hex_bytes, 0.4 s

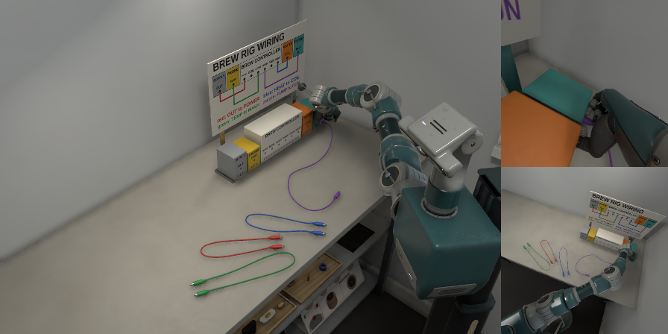R 274 1123 1720, -17 97 15, 68 0 73, 10, tips 16 29 107, 18 63 108, 6 45 65, -10 42 57, -22 41 52. Base. Camera 1161, -1 62 79, 100 1 0

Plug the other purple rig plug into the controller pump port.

7FF8037A4800800800E1C80E8217FB80C7EC7FB8007FE8388027FD8388027EE837800800800
